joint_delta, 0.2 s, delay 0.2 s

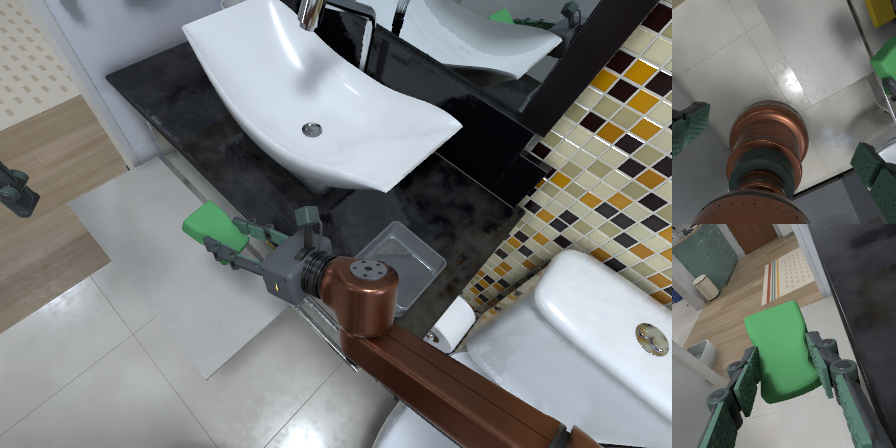R joints 37 81 -63 115 3 10 -104, 593 -191 862, 50 78 -39, 76 -61 -24, 49. L joints 98 43 -55 91 -81 109 -108, 509 35 1068, 0 0 -100, 0 -100 0, 138. Torso joints 311. Camera 313 -316 1390, 51 -9 -86, -1 -100 9

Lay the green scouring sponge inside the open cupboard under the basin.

R398183611463400125464498
